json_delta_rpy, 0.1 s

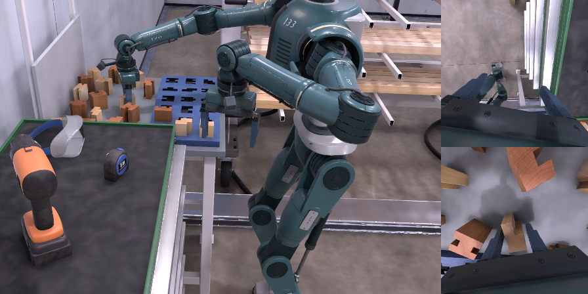R 613 -251 41, 1 0 -100, 26 -97 0, 47. L 300 340 233, 0 0 -100, 94 -34 0, 110. Base. Camera 408 1358 825, -7 -85 -52, -100 6 4

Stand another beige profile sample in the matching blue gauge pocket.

{"right": {"position": {"x": 0.0, "y": 0.1, "z": 0.3}, "grip": 0.38}}
